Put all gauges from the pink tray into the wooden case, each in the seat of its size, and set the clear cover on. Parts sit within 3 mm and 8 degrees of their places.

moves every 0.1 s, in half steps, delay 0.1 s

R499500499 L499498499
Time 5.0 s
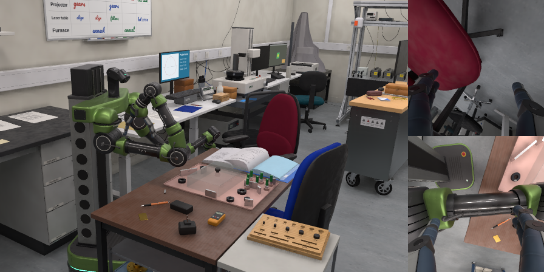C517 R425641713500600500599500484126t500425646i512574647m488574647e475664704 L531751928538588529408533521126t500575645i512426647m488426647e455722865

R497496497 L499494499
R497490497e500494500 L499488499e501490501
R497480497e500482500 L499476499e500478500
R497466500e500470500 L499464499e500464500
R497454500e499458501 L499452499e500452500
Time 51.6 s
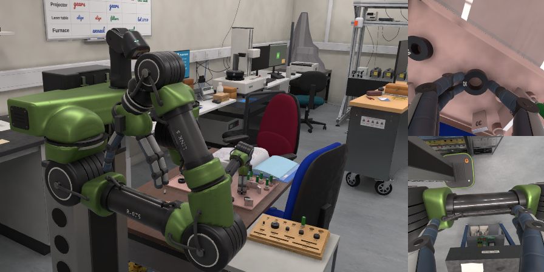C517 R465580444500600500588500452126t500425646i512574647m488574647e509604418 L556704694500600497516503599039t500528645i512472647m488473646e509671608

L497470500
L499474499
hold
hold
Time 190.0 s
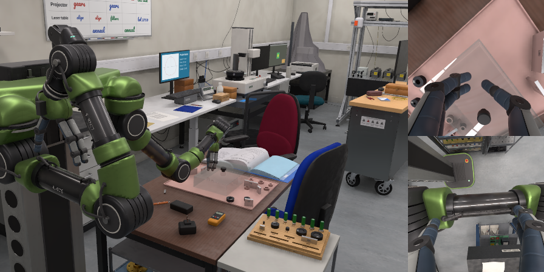C517 R415580471500600500587500451126t500425646i512574647m488574647e458604445 L510684722487598486470509595018t500518645i512483647m488483647e474657646

L412504623499482504500
L414510622499482504500
L419524613499482504500
L429536600499484504500
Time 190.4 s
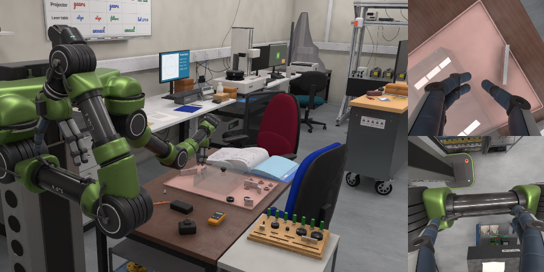C517 R415580471500600500587500451126t500425646i512574647m488574647e458604445 L498685739486598484461510592018t500518645i512483647m488483647e471646658

L446546573
L465548547500494503500
L482538522
hold
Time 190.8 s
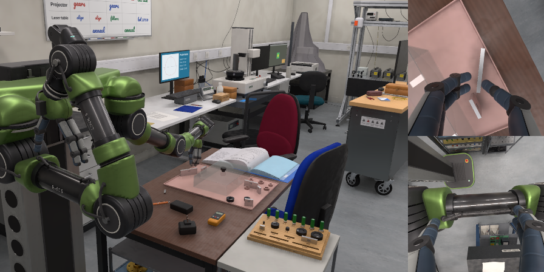C517 R415580471500600500587500451126t500425646i512574647m488574647e458604445 L492693748485597482457510590018t500518645i512483647m488483647e469637665

L496508502
hold
hold
hold
L499516499
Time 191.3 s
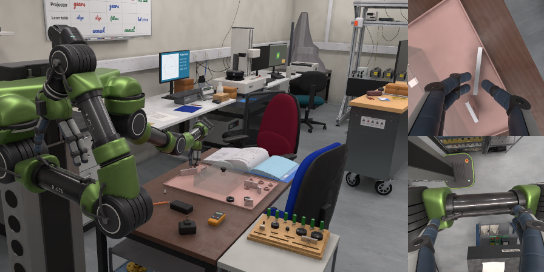C517 R415580471500600500587500451126t500425646i512574647m488574647e458604445 L491694749485597482457509590018t500518645i512483647m488483647e469637665

L499532499501498499500
L499540499
L499536499
L496524499
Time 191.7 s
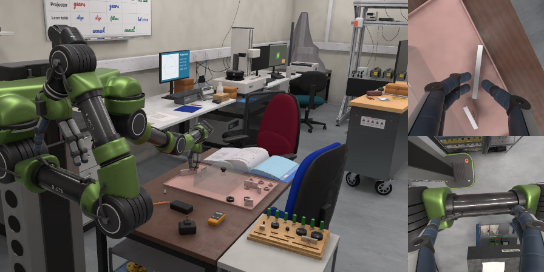C517 R415580471500600500587500451126t500425646i512574647m488574647e458604445 L491700749485597483456509589018t500518645i512483647m488483647e469637665

hold
L496504499
Lt500496501i500505500m500505500
L499500499t500496501i500506500
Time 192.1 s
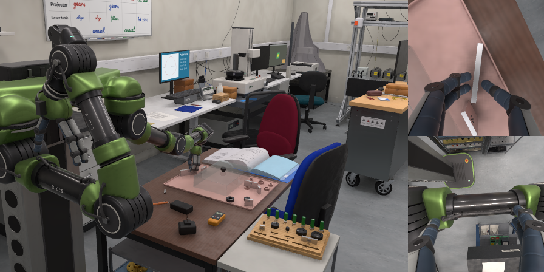C517 R415580471500600500587500451126t500425646i512574647m488574647e458604445 L491701749486597483456509589016t500518646i512484647m488484647e469637665

Lt500495500i500506500m500506500
Lt500494500i500506500m500506500
Lt500494500i500506500m500506500
Lt500498499i500502499m500502499
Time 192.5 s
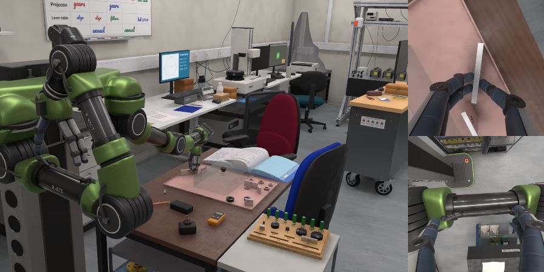C517 R415580471500600500587500451126t500425646i512574647m488574647e458604445 L491701749486597483456509589006t500512647i512490648m488489648e469636665

Lt500489494i500509495m500509495
Lt500480489i500516492m500516492
Lt500474485i500521489m500520490
L497492500t500476486
L499488499m500520490
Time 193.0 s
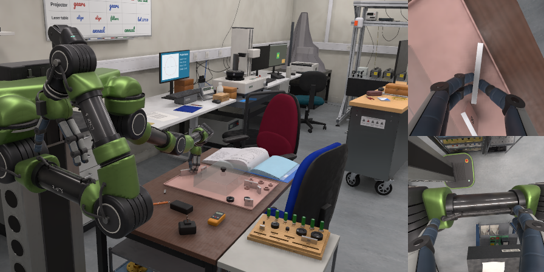C517 R415580472500600500587500451126t500425646i512574647m488574647e458604445 L491702749486597483456509589003t500510645i512490647m488490646e469637665

L499482499
L497476497
L496472499
L496468499
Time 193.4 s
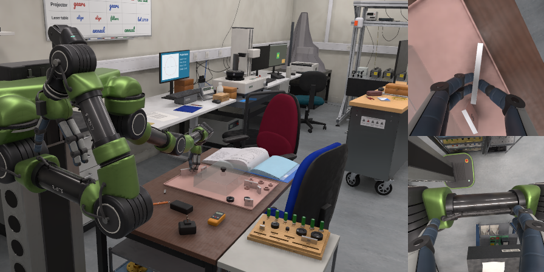C517 R415580471500600500587500451126t500425646i512574647m488574647e458604445 L491699749486597483456509589003t500510644i512490647m488490646e469637665

hold
hold
L499490499
L499494499
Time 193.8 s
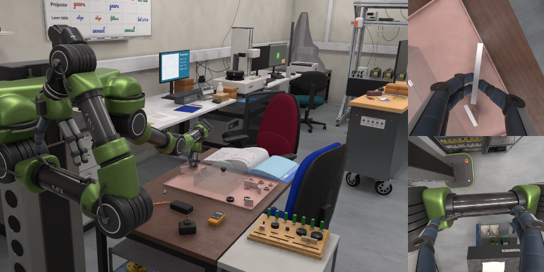C517 R415580471500600500587500451126t500425646i512574647m488574647e458604445 L491696749486597483456509589003t500510644i512490647m488490646e469637665

hold
hold
L501474496
L505448491499496501500
L523422478499490501500
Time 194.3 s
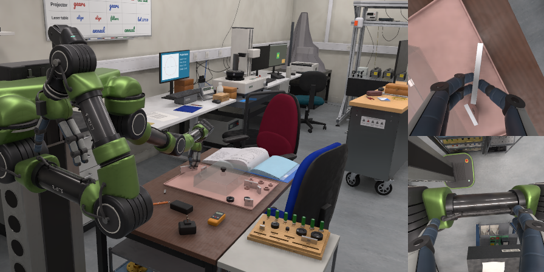C517 R415580471500600500587500451126t500425646i512574647m488574647e458604445 L492695749486597483456509589003t500510644i512490647m488490646e469637665

L542408460499482501500
L566410441499472501500
L581418425497464500500
L592432413497460500500
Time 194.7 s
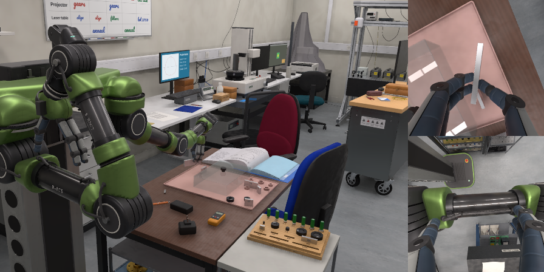C517 R415580471500600500587500451126t500425646i512574647m488574647e458604445 L501680741487597481445509583003t500510644i512490647m488490646e474636663

L597446405497458500500
L598462397504462496500
L599474393514468491500
L596486388528482479500
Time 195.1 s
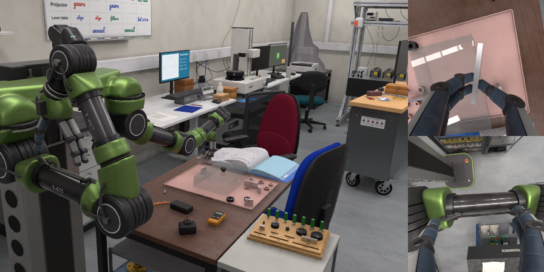C517 R415580471500600500587500451126t500425646i512574647m488574647e458604445 L515674728493598480430509571003t500510644i512490647m488490646e482637657

L595490383540492469500
L590494379542496460500
L588494377539494455500t500478488i500522489m500521490
L583496378531490449500
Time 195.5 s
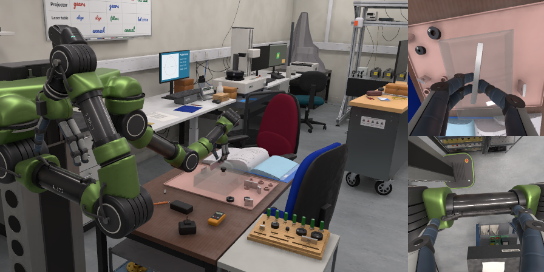C517 R415580471500600500587500451126t500425646i512574647m488574647e458604445 L531673711509600500427507568003t500510644i512490647m488490646e483655640

L582498377522486444500
L579498377513480439500
L576498377502476433500
L573498377490470428500
